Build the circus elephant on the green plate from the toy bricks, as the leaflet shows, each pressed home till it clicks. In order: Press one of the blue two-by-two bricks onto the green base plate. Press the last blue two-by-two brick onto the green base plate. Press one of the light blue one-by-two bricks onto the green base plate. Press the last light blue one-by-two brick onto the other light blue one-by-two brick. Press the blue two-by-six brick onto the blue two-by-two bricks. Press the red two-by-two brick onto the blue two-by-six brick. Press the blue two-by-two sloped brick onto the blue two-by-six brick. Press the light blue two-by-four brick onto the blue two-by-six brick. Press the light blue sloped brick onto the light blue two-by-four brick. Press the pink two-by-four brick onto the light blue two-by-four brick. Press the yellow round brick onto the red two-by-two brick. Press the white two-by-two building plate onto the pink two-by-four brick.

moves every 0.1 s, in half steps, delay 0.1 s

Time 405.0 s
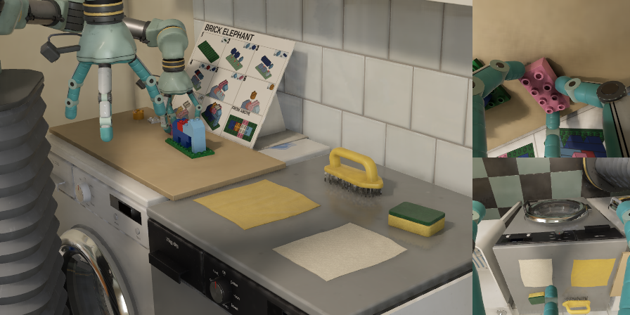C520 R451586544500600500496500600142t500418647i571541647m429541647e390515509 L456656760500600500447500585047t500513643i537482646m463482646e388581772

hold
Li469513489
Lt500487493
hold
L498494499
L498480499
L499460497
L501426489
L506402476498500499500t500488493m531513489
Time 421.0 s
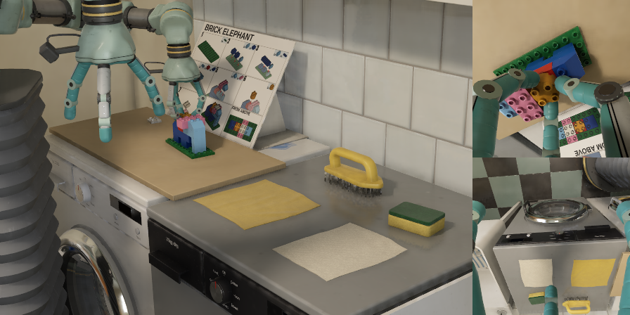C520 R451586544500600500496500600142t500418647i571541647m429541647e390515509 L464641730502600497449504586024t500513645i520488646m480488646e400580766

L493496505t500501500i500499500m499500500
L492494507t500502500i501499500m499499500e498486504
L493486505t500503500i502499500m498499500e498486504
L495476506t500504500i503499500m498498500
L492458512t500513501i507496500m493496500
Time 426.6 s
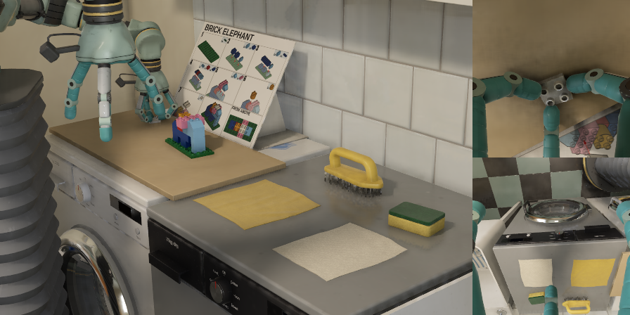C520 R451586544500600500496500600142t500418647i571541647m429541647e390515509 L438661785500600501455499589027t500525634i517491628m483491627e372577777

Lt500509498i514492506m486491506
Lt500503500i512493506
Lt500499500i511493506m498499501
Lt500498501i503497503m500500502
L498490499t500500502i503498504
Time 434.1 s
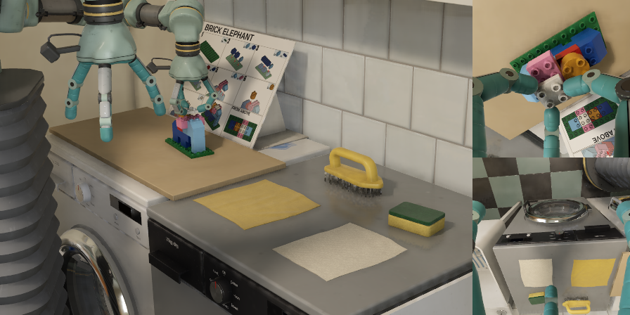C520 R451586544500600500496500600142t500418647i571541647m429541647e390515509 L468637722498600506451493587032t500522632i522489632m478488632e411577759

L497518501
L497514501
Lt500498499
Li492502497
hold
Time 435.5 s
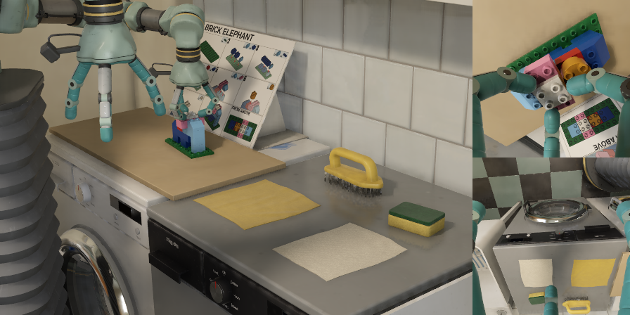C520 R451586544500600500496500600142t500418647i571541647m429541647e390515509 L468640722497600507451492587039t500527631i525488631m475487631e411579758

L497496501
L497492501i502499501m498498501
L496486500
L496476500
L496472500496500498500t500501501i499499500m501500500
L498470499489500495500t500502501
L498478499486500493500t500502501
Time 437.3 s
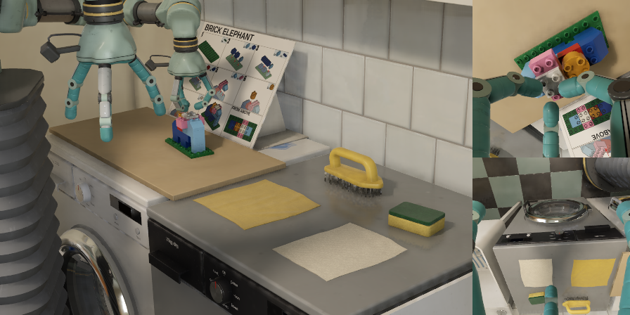C520 R451586544500600500496500600142t500418647i571541647m429541647e390515509 L468635721500600501451500587021t500518632i516491633m483490633e409577760

hold
Lt500501501i501499501m499499501
Lt500498499i497502498m503502498
Lt500499500i499501500m502501500
L498502499t500497499i496502499m504502499
L498510499t500496498i495503497m506503497
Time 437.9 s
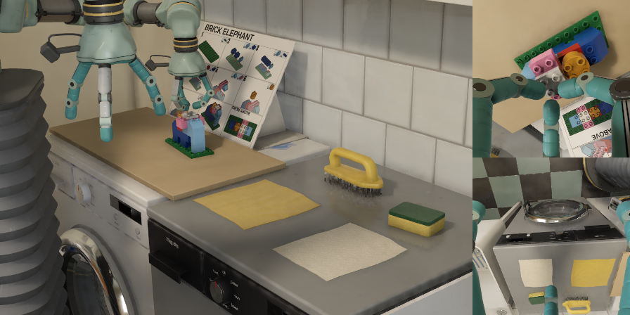C520 R451586544500600500496500600142t500418647i571541647m429541647e390515509 L468635721500600501451500587015t500517632i513492632m487493632e409577760

L498518499t500500501i501499501m498499501
L500522500
L500520500
L500520500i502499501
L498518499
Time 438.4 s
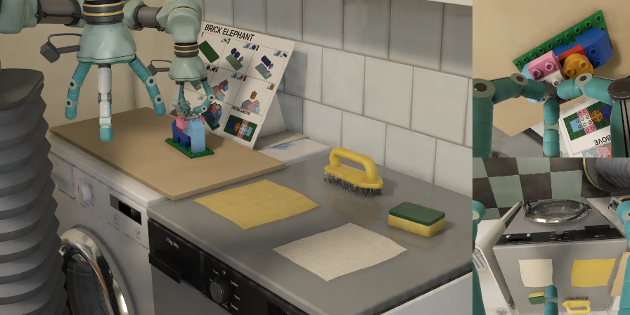C520 R451586544500600500496500600142t500418647i571541647m429541647e390515509 L468638721500600500451500587014t500515632i513492632m487493632e409579760

hold
Lm498499502
Lt500502502i502499502m498498502
Lt500502503
Li502498503m498498503
L497508501t500504503i504497503m496496503
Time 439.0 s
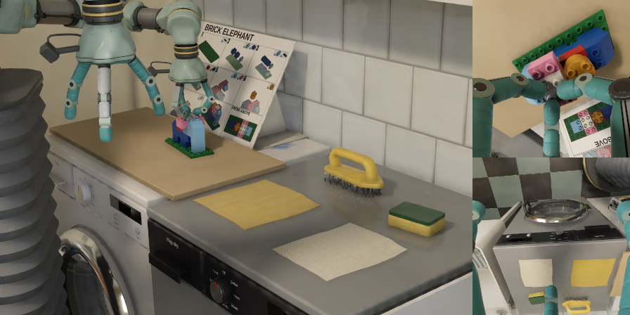C520 R451586544500600500496500600142t500418647i571541647m429541647e390515509 L468639721501600501451500587014t500515631i513493631m487493631e409580760

L497500501t500505503i505496503m495496503
L499488502m494495503
L497470501t500505503i505496503m495496503
L495454502t500504503
L493454501t500500501i499501499m501501499
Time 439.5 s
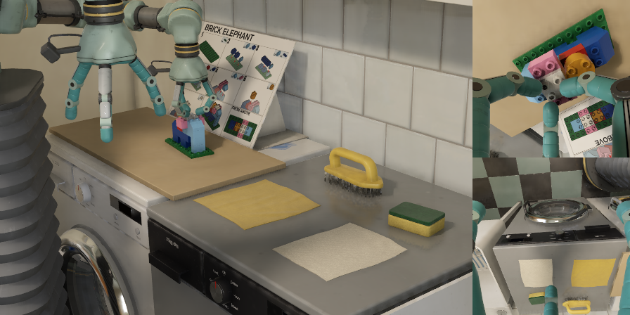C520 R451586544500600500496500600142t500418647i571541647m429541647e390515509 L469638721500600501451500587024t500520634i517490634m482489634e409579760

Lt500498499m502502499
Lt500497498m503502499
hold
Lt500499499i499501500m501501499
hold
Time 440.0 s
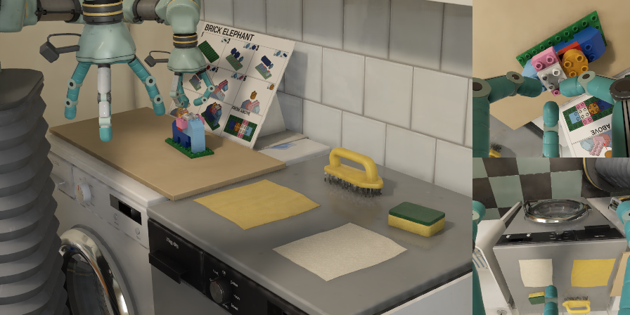C520 R451586544500600500496500600142t500418647i571541647m429541647e390515509 L468632721500600501451500587021t500518633i516490633m484491633e409576760

hold
L490482497t500504500i503498500m496498500
L480468494500502500500t500513501i511494500m489494500
L457452487500504500500t500516504i518490508m482490508
L431446480500508500500t500520512i521488514m479488514
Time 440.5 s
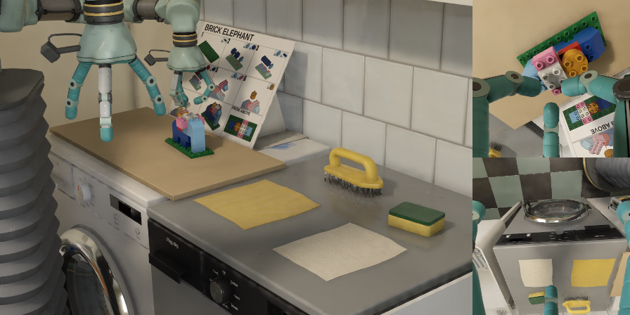C520 R451586544500600500496500600142t500418647i571541647m429541647e390515509 L467631721500600501451500587029t500523633i519489633m481489632e409575761

L408446473500510500500t500526512i519489510m481489510e462470530
L395446468500512500500t500525508i523487506m478487506
L393450467499512502500t500526502i524486501m476486502
L399452468499512502500t500528500i526485500m476486501
L414462474499510502500t500519500i517490500m483490500
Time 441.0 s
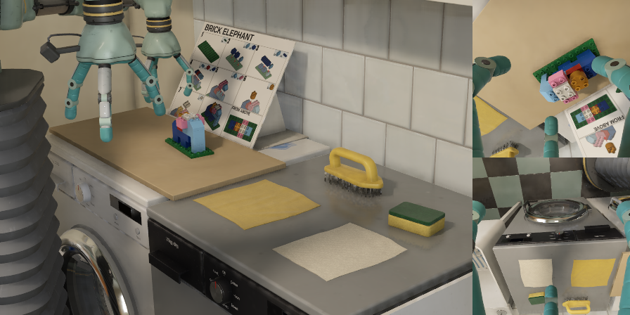C520 R451586544500600500496500600142t500418647i571541647m429541647e390515509 L451620716501600501457500590106t500561647i553470647m447470647e402570766

L432472483499508502500t500510500i509494500m490494500
L455484491t500505500
Lt500503499m499499500
Lt500501500
hold
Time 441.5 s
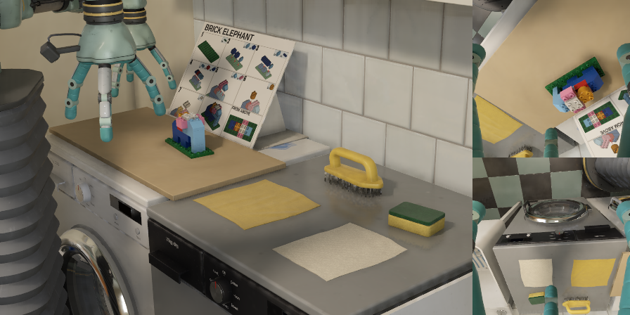C520 R451586544500600500496500600142t500418647i571541647m429541647e390515509 L439615712500600500461500592142t500582647i571459647m429459647e397568769

hold
hold
hold
hold
hold
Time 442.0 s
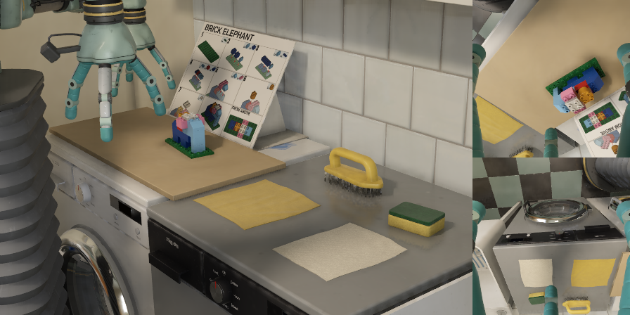C520 R451586544500600500496500600142t500418647i571541647m429541647e390515509 L438615712500600500461500592142t500582647i571459647m429459647e397568769

hold
hold
hold
hold
hold
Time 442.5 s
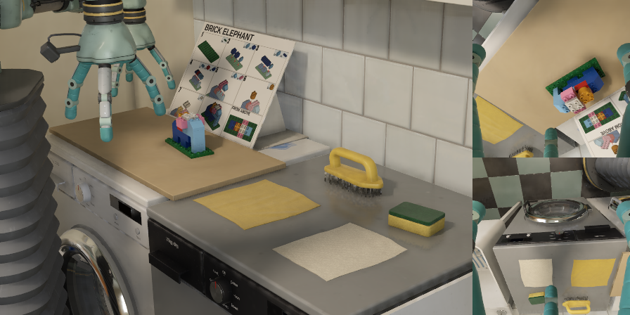C520 R451586544500600500496500600142t500418647i571541647m429541647e390515509 L438615712500600500461500592142t500582647i571459647m429459647e397568769

done
